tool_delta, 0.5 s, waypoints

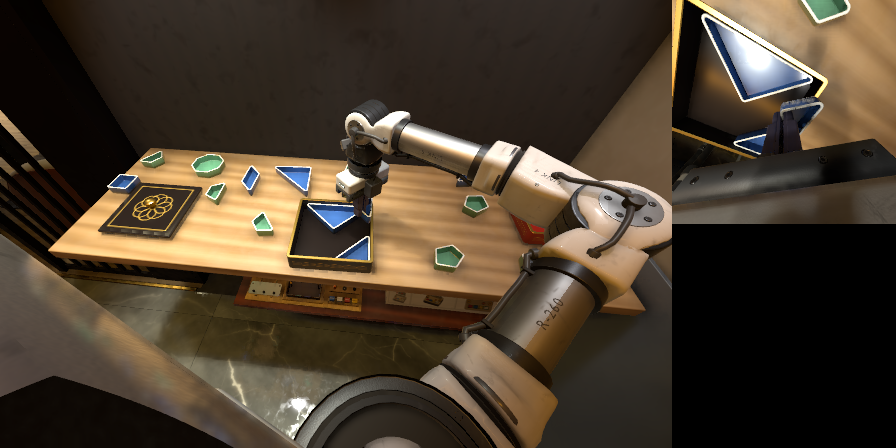R 57 473 470, 0 100 0, 80 0 60, 2. Base. Head 28 48. Camera 554, 0 74 67, 100 0 0

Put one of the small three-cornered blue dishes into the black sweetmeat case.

R503497507500500494498
